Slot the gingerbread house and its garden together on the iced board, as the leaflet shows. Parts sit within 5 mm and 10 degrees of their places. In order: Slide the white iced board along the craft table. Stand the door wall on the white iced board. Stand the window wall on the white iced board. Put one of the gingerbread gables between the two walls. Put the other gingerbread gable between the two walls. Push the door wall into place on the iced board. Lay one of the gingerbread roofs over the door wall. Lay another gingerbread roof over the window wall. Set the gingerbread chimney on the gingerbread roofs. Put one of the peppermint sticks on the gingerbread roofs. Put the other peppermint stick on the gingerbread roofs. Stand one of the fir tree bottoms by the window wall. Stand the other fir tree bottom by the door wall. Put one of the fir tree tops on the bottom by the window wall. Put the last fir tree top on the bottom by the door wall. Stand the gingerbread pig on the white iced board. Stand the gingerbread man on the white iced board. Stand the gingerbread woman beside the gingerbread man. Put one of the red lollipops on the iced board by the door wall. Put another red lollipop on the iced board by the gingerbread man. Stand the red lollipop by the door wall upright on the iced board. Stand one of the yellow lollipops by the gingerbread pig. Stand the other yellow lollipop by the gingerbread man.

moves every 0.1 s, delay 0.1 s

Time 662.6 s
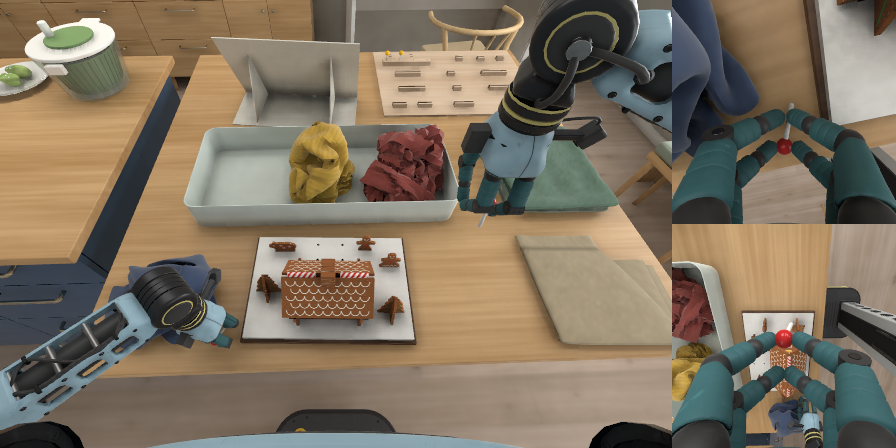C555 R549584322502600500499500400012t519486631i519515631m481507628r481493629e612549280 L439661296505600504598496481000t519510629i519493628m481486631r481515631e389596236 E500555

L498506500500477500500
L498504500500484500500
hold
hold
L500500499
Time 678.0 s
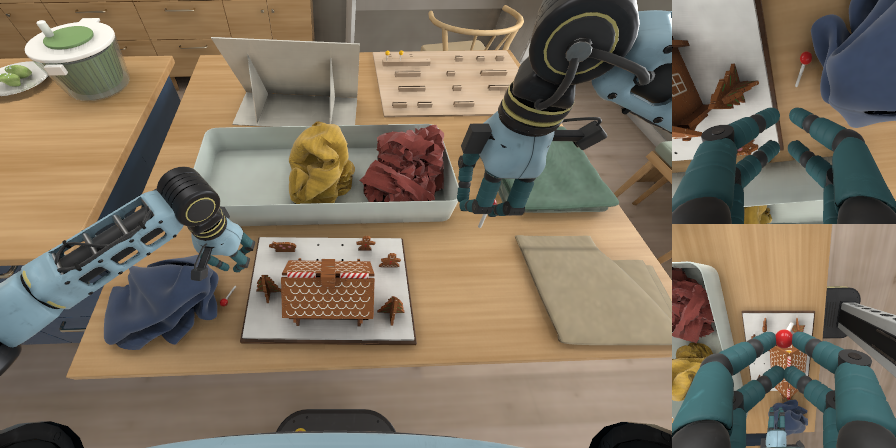C555 R549584322502600500499500400012t519486631i519515631m481507628r481493629e612549280 L447641330498600507401497512008t519512632i519488631m481488631r481512631e394590268 E500555

L519490530495502501500
L524491526498503501500
L531492521500503501500
L536492517501504500500
L539494513501504500500
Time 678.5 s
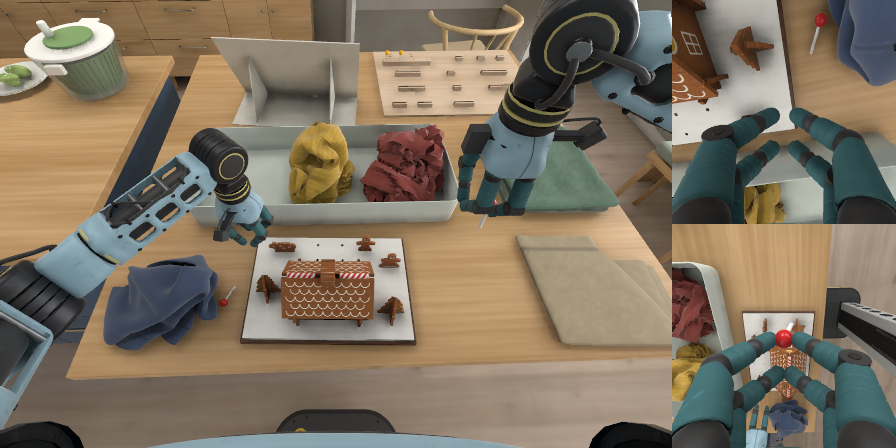C555 R549584322502600500499500400012t519486631i519515631m481507628r481493629e612549280 L456637342497600501401497516008t519512632i519488631m481488631r481512631e407590281 E500555

L540496511501504500500
L539499508501503500500
L539502504500503499500
L539504499500503498500
L540506495500503498500
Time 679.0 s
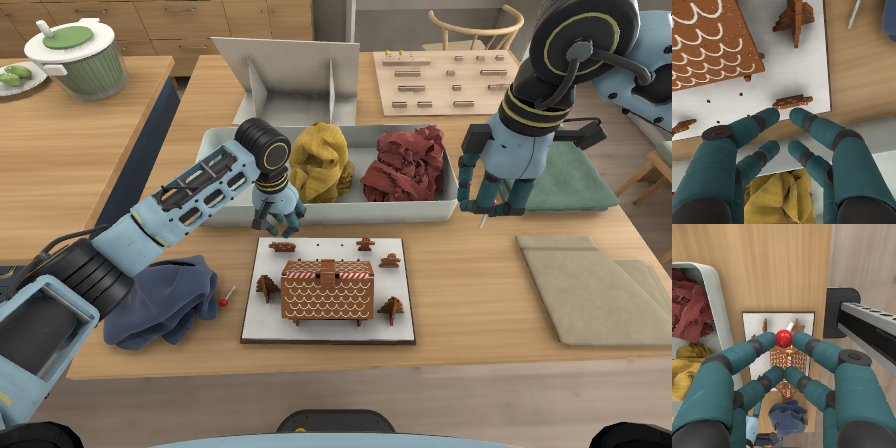C555 R549584322502600500499500400012t519486631i519515631m481507628r481493629e612549280 L473637347497600501402497521008t519512632i519488631m481488631r481512631e420589289 E500555

L538507493501503498500
L535509493501503499500
L527513494
L519518495
L510522497500501499500
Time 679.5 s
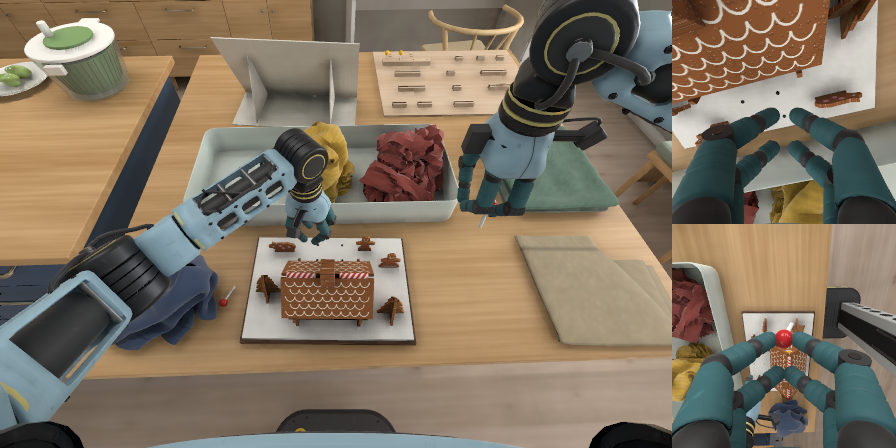C555 R549584322502600500499500400012t519486631i519515631m481507628r481493629e612549280 L487641345498600502403498525008t519512632i519488631m481488631r481512631e430591291 E500555

L505523498
L500517498
hold
hold
hold
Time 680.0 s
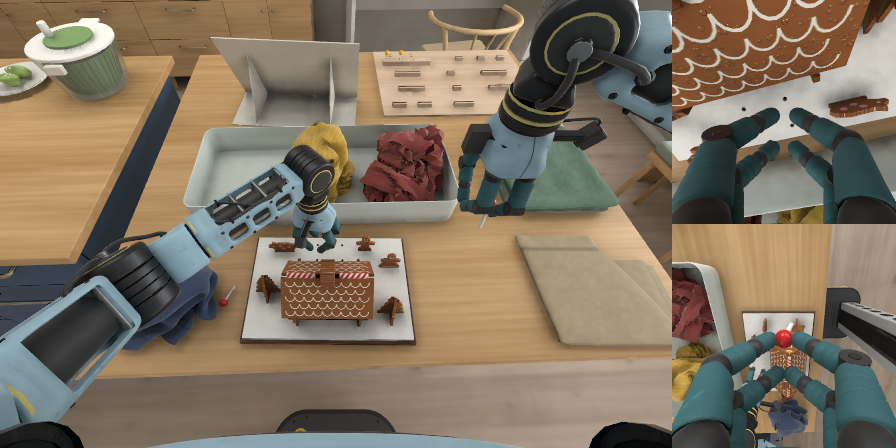C555 R549584322502600500499500400012t519486631i519515631m481507628r481493629e612549280 L489648344499600501403499526008t519512632i519488631m481488631r481512631e434593290 E500555

hold
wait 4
R499509502501508499500 L495485502500498501500t500506499i500494500m500494500r500506500
R500520506502516498500 L491472504501496501500t500505499
R500528510502521498500 L486465504501493502500t500509500i500490500m500490500r500510500
R500529512502523497500 L481468501500488502500
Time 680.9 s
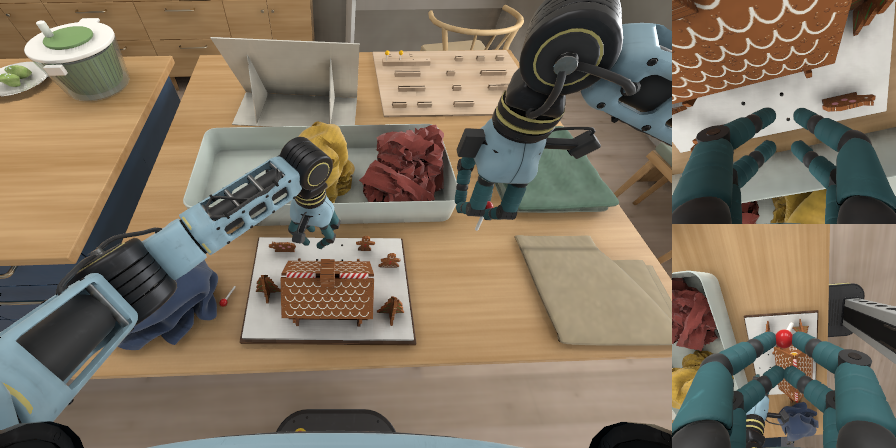C555 R549588323503600501488501401012t519486631i519515631m481507628r481493629e611549280 L488643345499600502403498523017t519517631i519484631m481484631r481516631e432592291 E500555

R499530513503524497500 L474475494499479501500
R499530512503524497500 L466481487498470500500t500502500
R499530512503524498500 L459487481498464500500
R500529511503524498500 L455491478497461500500
R499530511503523497500 L453494477497460500500e463507477
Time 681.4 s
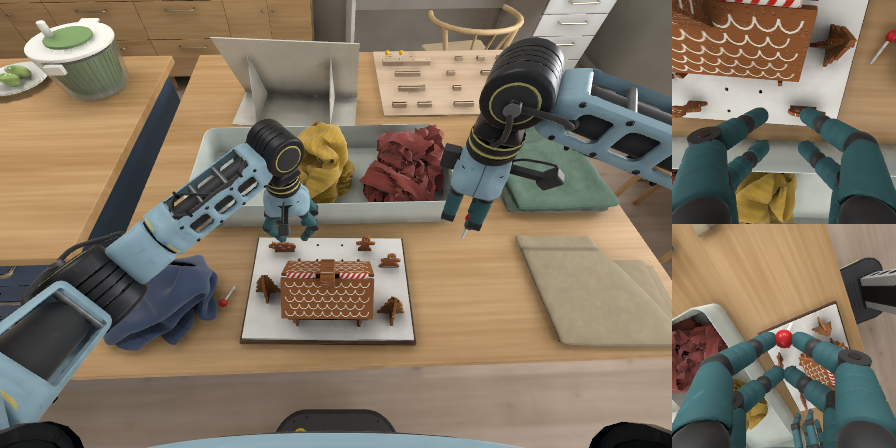C555 R551601329508600502455505411012t519486631i519515631m481507628r481493629e610554282 L475634341497600500401497487029t519522631i519478631m481477631r481523631e423592288 E500555

R500531511503524497500 L453495477497459499500e459500478
R499530512503524497500 L457496478497460499500e462498479
R499528512503524498500 L462497480497460499500e465495480
R498526512503523497500 L467499481497460499500e469494480
R497524512503523497500 L471501481498460499500
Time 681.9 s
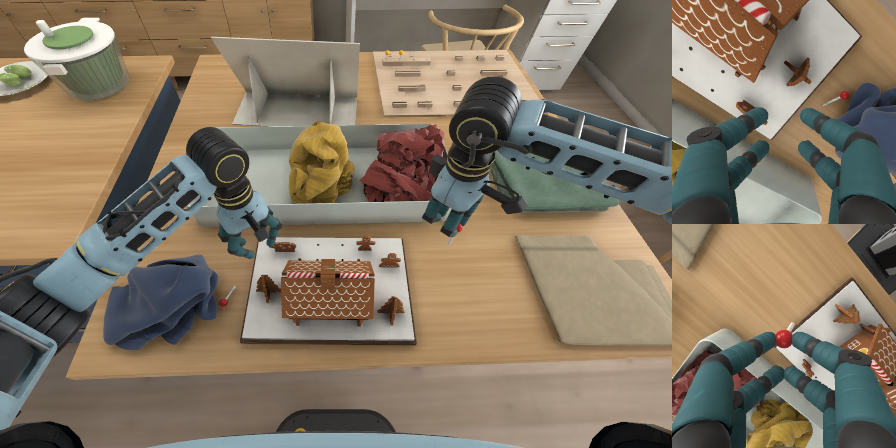C555 R552613334512599501427510432012t519486631i519514631m481507628r481493629e607559285 L458631333500600496424498434029t519523631i519478631m481477631r481523631e407593278 E500555

R494522512503523497500 L474503479498460498500
R492521512503524498500 L477505479498460497500
R488518513503524498500 L479507478499460497500
R485516513503524498500 L480508478499460497500
R482513514503523497500 L482509478499461497500
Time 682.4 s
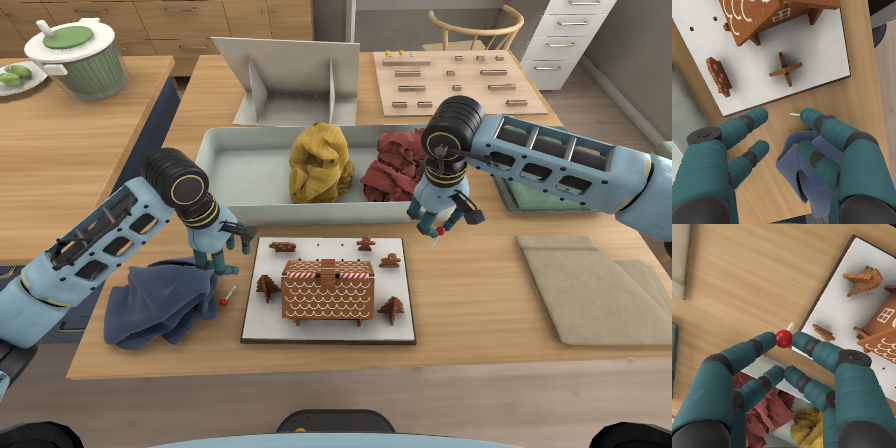C555 R549623339516599499409515461012t519486631i519514631m481507628r481493629e600563290 L447633324506600496474498404029t519523631i519478631m481477631r481523631e397593267 E500555

R480511515503523497500 L483511479499461496500
R478510515503523497500 L486514482499462497500
R477509514503524498500 L488518485499466497500
R475509512503524498500 L492522488499476498500
R474509510503522498500 L495526491
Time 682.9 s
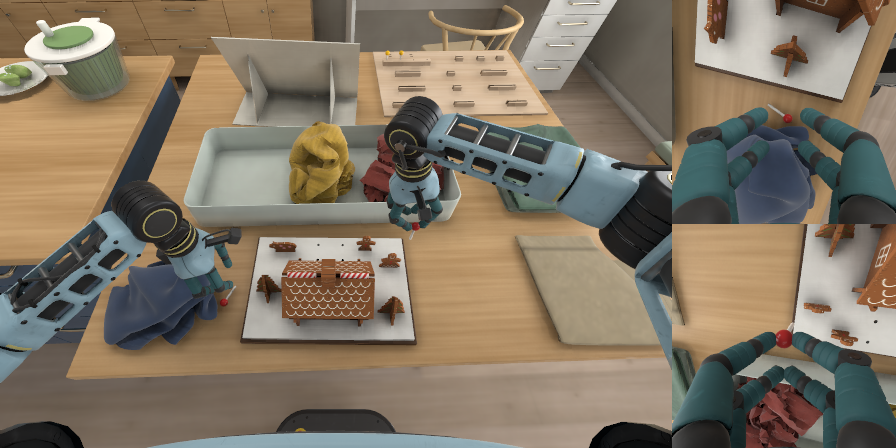C555 R541627345520598496402520495012t519486631i519514631m481507628r481493629e588567297 L441639317513599500528497404029t519523631i519477631m481477631r481523631e391594254 E500555

R472508507503516498500 L498532495
R471506503502510499500 L500536497
R468505499 L500538499
R464504496 L500536499
R461504494 L500525499
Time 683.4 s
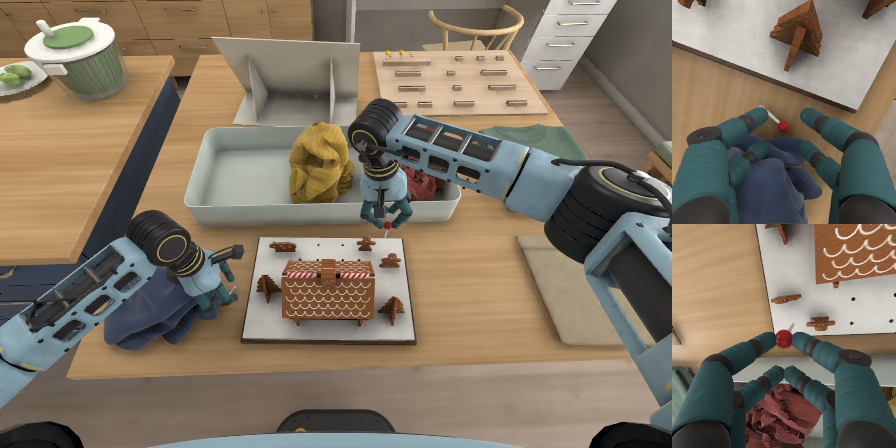C555 R528630346521598494404522515012t519486631i519514631m481507628r481493629e575569301 L440654315513599500534496406029t519523631i519478631m481477631r481523631e392596249 E500555

R461504493 L500513499
R462505493
R464506494
R470508495
R476512496
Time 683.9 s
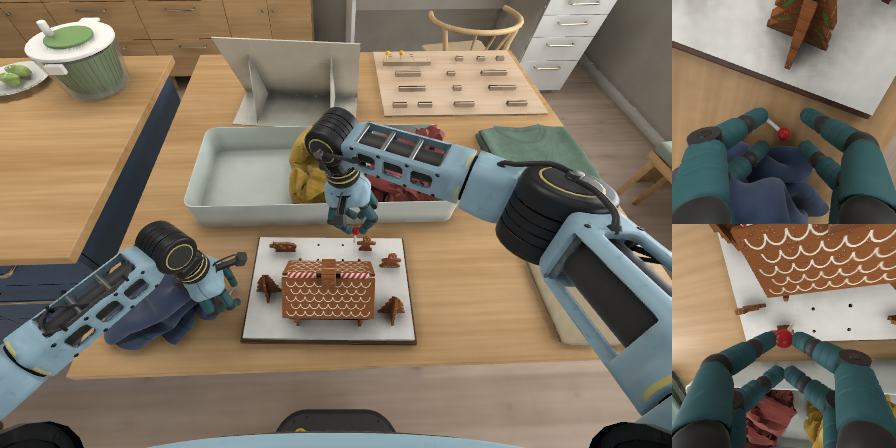C555 R512633344521598494404522515012t519486631i519514631m481507628r481493629e561570302 L440659315513599501534496406029t519523631i519478631m481477631r481523631e393598248 E500555

R483517497
R489522498
R495525498
R498527498
R500528498
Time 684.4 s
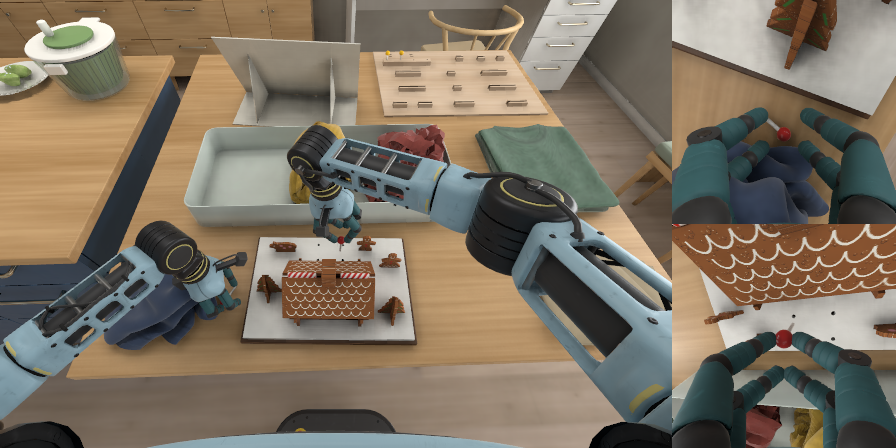C555 R506641344521598494404522515012t519486631i519514631m481507628r481493629e552573301 L440659315513599501534496406029t519523631i519478631m481477631r481523631e394598248 E500555

R502526499
R502519499
R502509499
hold
hold
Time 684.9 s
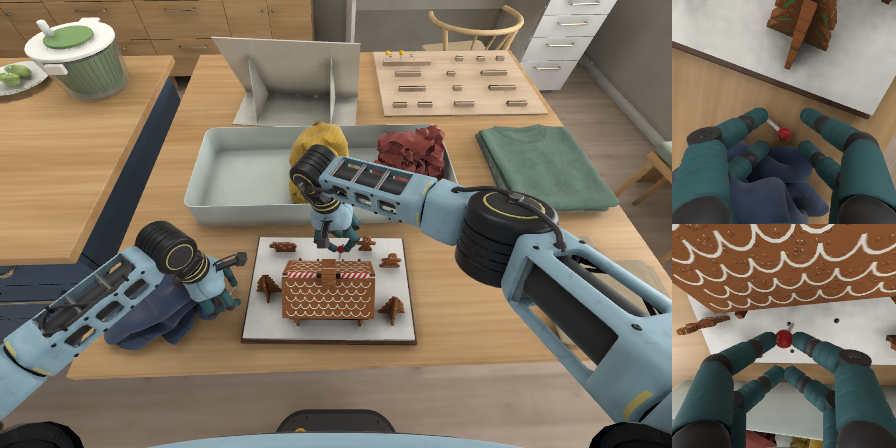C555 R506650344521598495403522514012t519486631i519514631m481507628r481493629e549577299 L440659315513599501534496406029t519523631i519478631m481477631r481523631e394598248 E500555

hold
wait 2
R502499498 L502499499
L503499499
hold
hold
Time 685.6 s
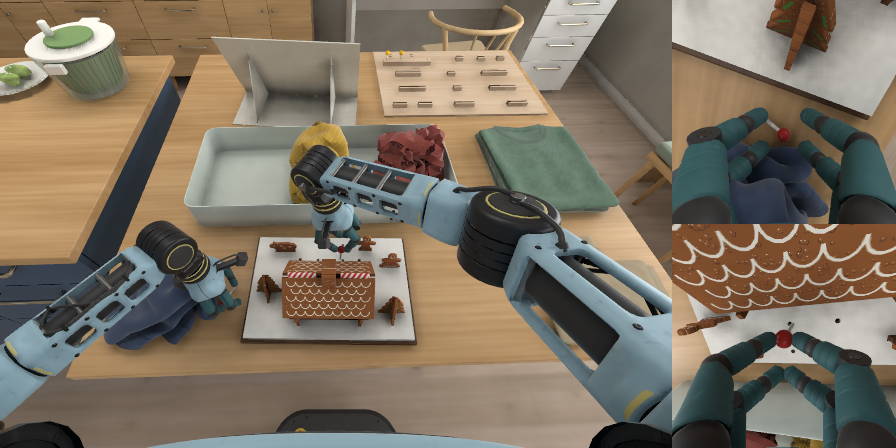C555 R506650343521598495403522514012t519486631i519514631m481507628r481493629e550577299 L440659315513599501534496406029t519523631i519478631m481477631r481523631e394598248 E500555

hold
hold
R502500500499500499500
R503501500498500498500
R503501501498500497500
R503501501498500497500
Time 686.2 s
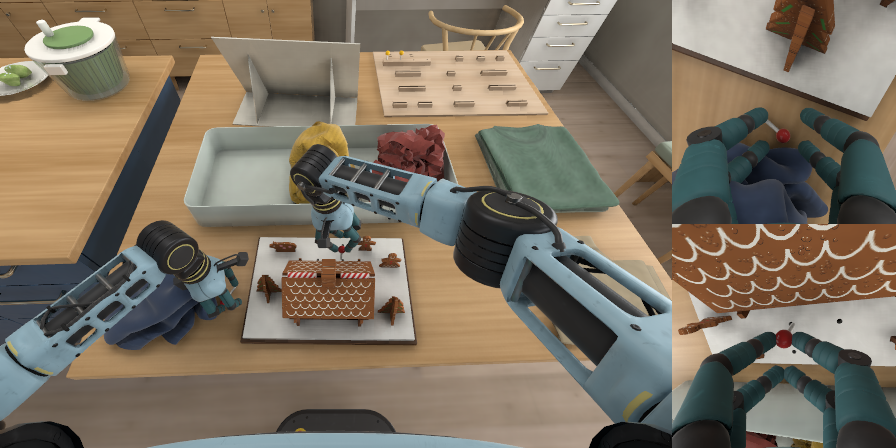C555 R506650344522597493404523514012t519486631i519514631m481507628r481493629e548577299 L440659315513599501534496406029t519523631i519478631m481477631r481523631e394598248 E500555

R503500500
hold
hold
hold
hold
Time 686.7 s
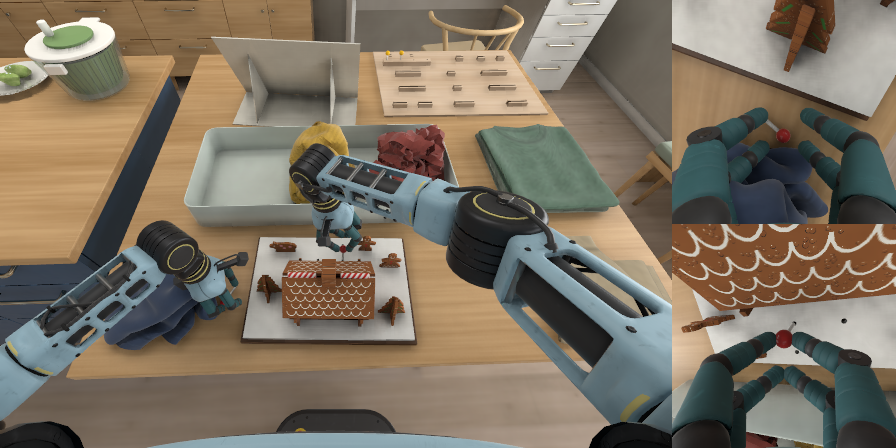C555 R507650344525597492404525514012t519486631i519514631m481507628r481493629e546577298 L440659315513599501534496406029t519523631i519478631m481477631r481523631e394598248 E500555

hold
R500500499500500499500
R499501498500500498500
R499502499
R500503499
R501503500
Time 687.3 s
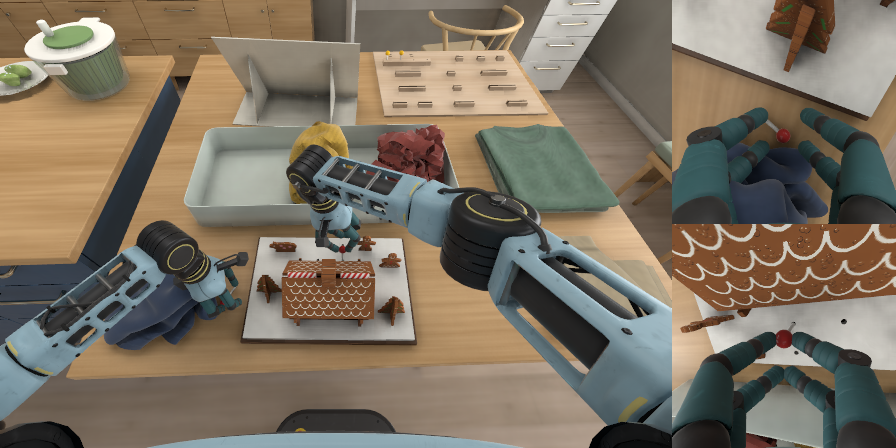C555 R507651344526596492405527514012t519486631i519514631m481507628r481493629e544577298 L440659315513599501534496406029t519523631i519478631m481477631r481523631e394598248 E500555

R502503500
R502502500
R502502500
R502501499
R503501498
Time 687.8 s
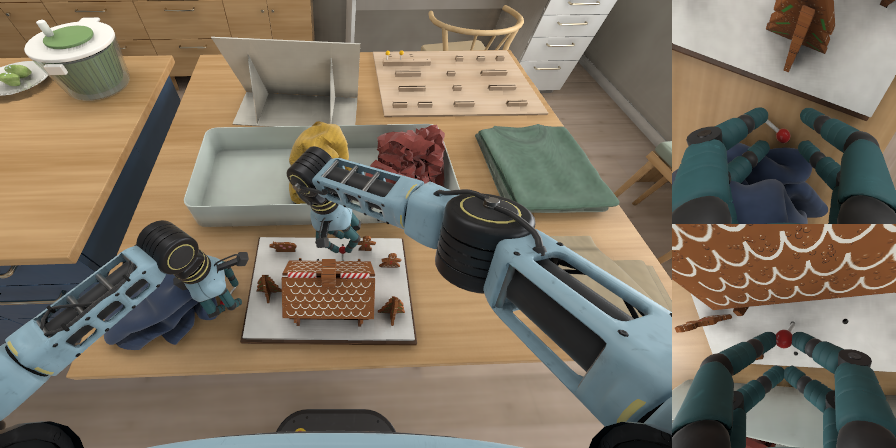C555 R507652345526596492405527514012t519486631i519514631m481507628r481493629e542577297 L440659315513599501534496406029t519523631i519478631m481477631r481523631e394598248 E500555

R502501497
hold
R501502498
R501502499
R501502499
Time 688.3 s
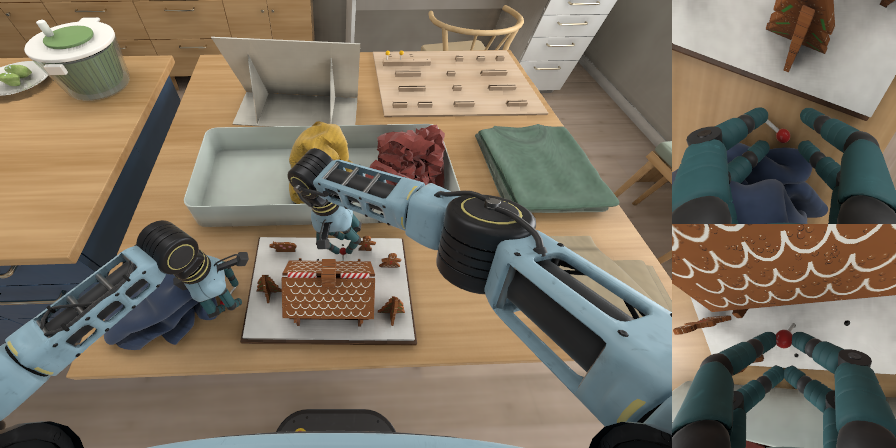C555 R507653344526596492405527514012t519486631i519514631m481507628r481493629e543577297 L440659315513599501534496406029t519523631i519478631m481477631r481523631e394598248 E500555

hold
hold
hold
R501502499
R501504499
R501503498
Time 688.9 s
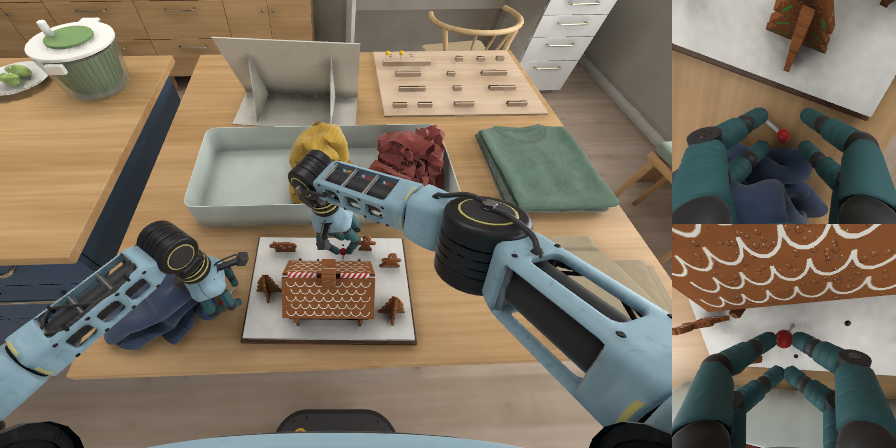C555 R507654345526596492405527514012t519486631i519514631m481507628r481493629e542578297 L440659315513599501534496406029t519523631i519478631m481477631r481523631e394598248 E500555

hold
R502500498
hold
hold
hold
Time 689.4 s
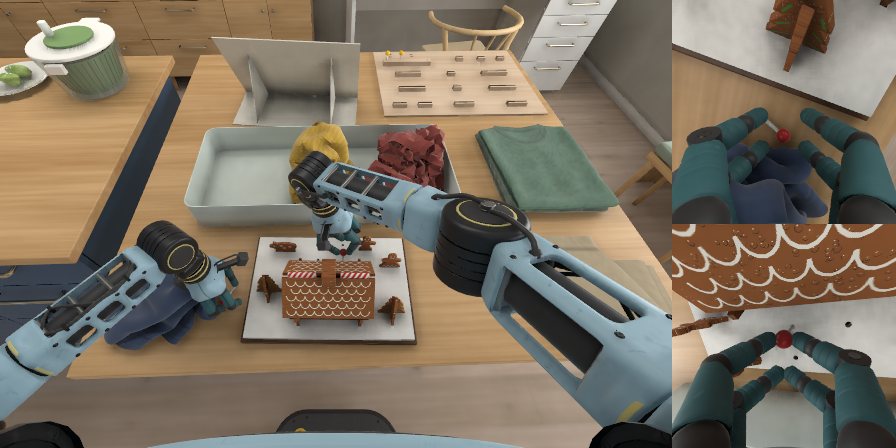C555 R507655345526596492405527514012t519486631i519514630m481507628r481493629e542578297 L440659315513599501534496406029t519523631i519478631m481477631r481523631e394598249 E500555

R501500498
hold
hold
R501500498
hold
hold
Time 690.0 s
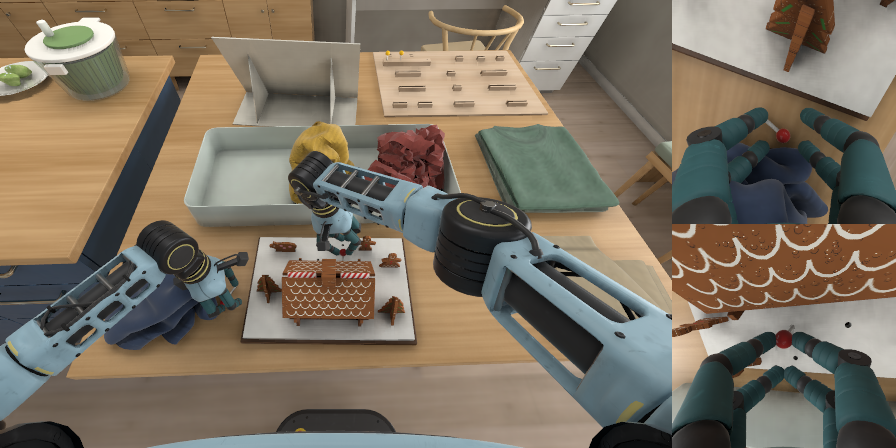C555 R507655344526596492405527514012t519486631i519514630m481507628r481493629e542578297 L440659315513599501534496406029t519523631i519478631m481477631r481523631e394598249 E500555

Rt500503499i500496499m500499500r500501500
Rt500501500i500501500m500501500r500501500
Rt500498500i500502500m500502500r500498500
Rt500496500i500504500m500504500r500496500
Rt500492500i500507500m500509501r500489501
Rt500493500i500507500m500510502r500488502
Rt500496500i500504500m500510502r500490502
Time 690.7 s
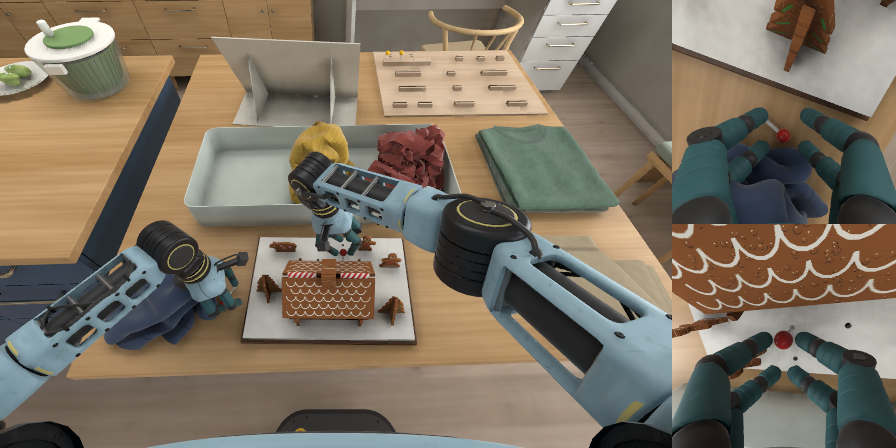C555 R507655344526596492405527514023t519480631i519520631m481513629r481487629e542578297 L440659315513599501534496406029t519523631i519478631m481477631r481523631e394598248 E500555

Rm500507502r500494501
Rr500496501
hold
hold
R500490499m500501500
R500481499
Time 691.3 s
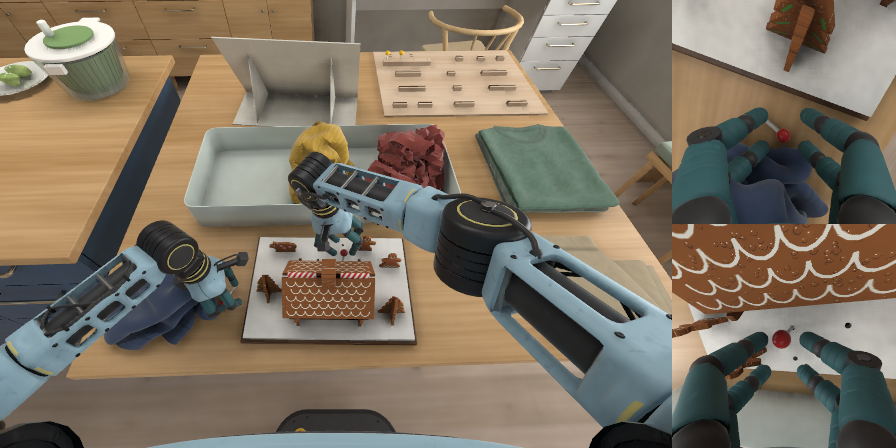C555 R507655344526596492405527514028t519478631i519522631m481521631r481479631e542578297 L440659315513599501534496406029t519523631i519478631m481477631r481523631e394598248 E500555

R500472500
R501466502
R500461504
R501457505500499500500 L501500499t500499500i500501500m500501500r500499500
R503456504499496501500 L500504500501497500500
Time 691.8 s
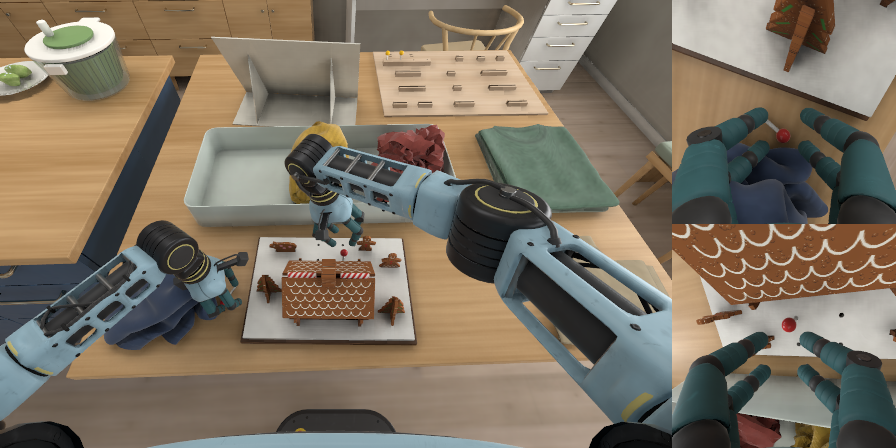C555 R507644345526596492405527514028t519478631i519522631m481522631r481478631e546574300 L440659315513599501534496406029t519523631i519478631m481477631r481523631e394598248 E500555

R509457503498491501500 L500508501501494500500
R516460502498486502500 L500511501
R522464500498481503500 L501512500500496500500
R526467498497478503500 L501512499
R527469498497477503500 L501511499
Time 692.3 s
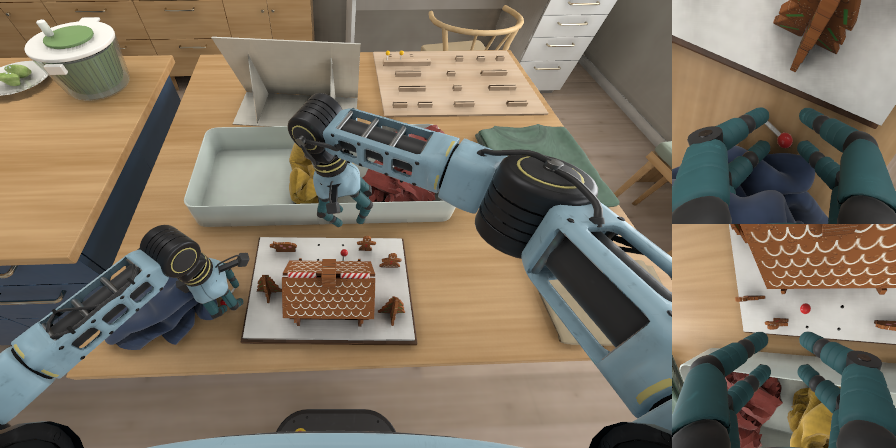C555 R510626347525597495403525500028t519478631i519522631m481522631r481478631e555566303 L440662316513599502539496408027t519522631i519478631m481478631r481522631e395599248 E500555

R526471496497477503500
R525472494497477503500
R525473491497477503500
R524473489497477503500
R524475486497477503500
